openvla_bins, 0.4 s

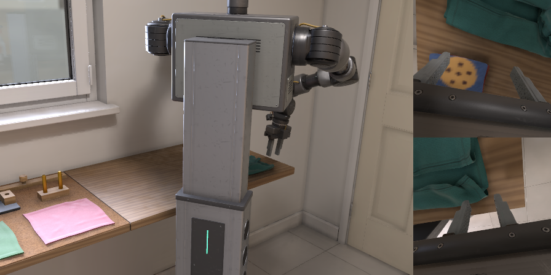R 283 64 1874, -16 94 30, 78 -6 62, 42. L 94 -24 1928, 6 98 20, -75 18 -64, 107. Base. Camera 697, 3 -95 -31

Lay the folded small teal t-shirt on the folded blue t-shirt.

116 126 134 128 122 126 96 126 128 128 128 126 127 249 128 128 122
